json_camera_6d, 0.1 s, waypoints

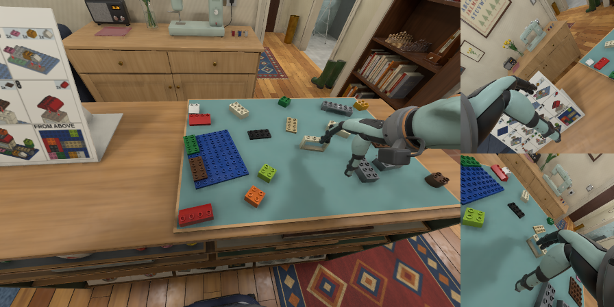R 230 2 363, -5 64 77, -19 -76 62, 78, tips 12 -6 104, 18 85 105, 3 84 106. L -323 -163 132, -5 64 77, 14 77 -63, 81, tips 13 10 103, 18 -89 104, 3 -90 105. Base. Head -9 32. Camera 346, 5 -64 -77
{"right": {"position": [0.230, 0.002, 0.363], "rotation": [-0.980, 0.112, -0.162, -0.190, -0.762, 0.619], "gripper": 0.078, "thumb": [0.012, -0.006, 0.104], "index": [0.018, 0.085, 0.105], "middle": [0.003, 0.084, 0.106]}, "left": {"position": [-0.323, -0.163, 0.132], "rotation": [0.989, -0.079, 0.125, 0.141, 0.766, -0.627], "gripper": 0.081, "thumb": [0.013, 0.010, 0.103], "index": [0.018, -0.089, 0.104], "middle": [0.003, -0.090, 0.105]}, "base": [0.000, 0.000, 0.000], "head": [-0.149, 0.551]}

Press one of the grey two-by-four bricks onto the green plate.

{"right": {"position": [0.292, 0.002, 0.367], "rotation": [-0.986, 0.089, -0.143, -0.160, -0.764, 0.625], "gripper": 0.078, "thumb": [0.013, -0.006, 0.105], "index": [0.018, 0.085, 0.105], "middle": [0.003, 0.084, 0.106]}, "left": {"position": [-0.323, -0.163, 0.132], "rotation": [0.989, -0.079, 0.126, 0.141, 0.767, -0.627], "gripper": 0.081, "thumb": [0.013, 0.010, 0.103], "index": [0.018, -0.089, 0.104], "middle": [0.003, -0.090, 0.105]}, "base": [0.000, 0.000, 0.000], "head": [-0.144, 0.544]}
